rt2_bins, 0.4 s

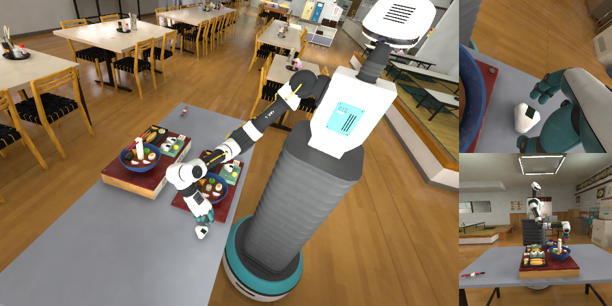R 427 -310 840, 0 1 -100, -1 100 1, 55, tips 15 13 124, 24 82 125, 6 83 125, -10 40 66, -22 39 59. Base. Camera 856 -74 1602, -71 -29 -64, -50 85 17

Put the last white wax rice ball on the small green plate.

0 142 140 119 128 129 122 103 128 128 128 128 128 128 128 128 128 128 128 128 128 128 128 128 128 128
